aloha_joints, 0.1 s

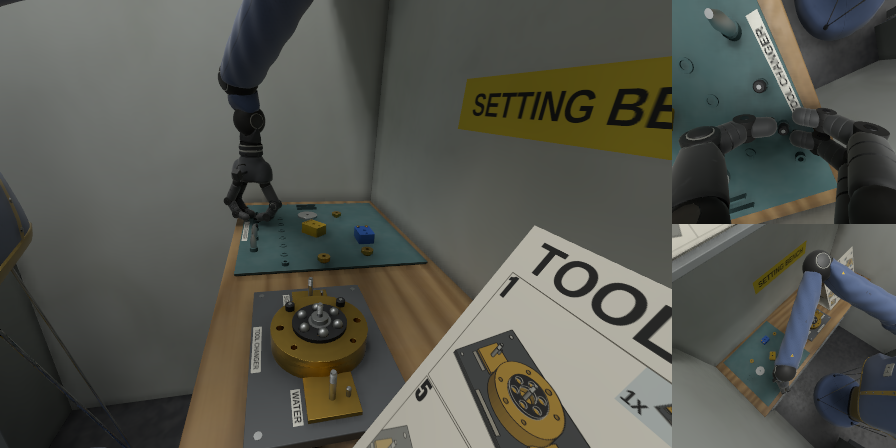R joints 111 5 -113 110 -63 13 61, 617 141 19, 0 0 -100, -67 74 0, 16, tips 0 -20 159, 15 19 160, -15 18 160. Torso joints 617. Camera 394 -649 328, 49 79 -37, 86 -51 5
[1.943, 0.091, -1.972, 1.914, -1.107, 0.226, 1.067, 0.10, 0.000, -0.020, 0.159, 0.015, 0.019, 0.160, -0.015, 0.018, 0.160, 0.617]

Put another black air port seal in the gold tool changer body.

[1.943, 0.092, -1.972, 1.915, -1.107, 0.225, 1.067, 0.07, 0.000, -0.015, 0.159, 0.015, 0.014, 0.160, -0.015, 0.013, 0.160, 0.617]
